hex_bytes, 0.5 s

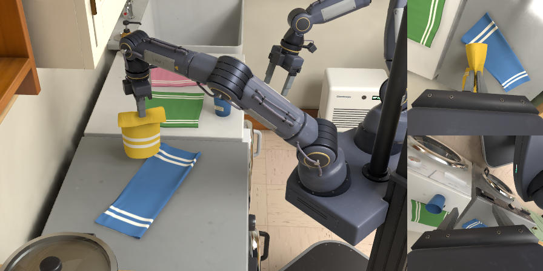R 225 936 1522, -29 94 -18, 52 0 -85, 80. L -196 921 1357, 0 100 0, 34 0 -94, 5. Camera 1117, -1 60 80, 100 1 0

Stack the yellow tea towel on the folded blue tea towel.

80080080080080080045696990C82C7FE7FCC86F0B
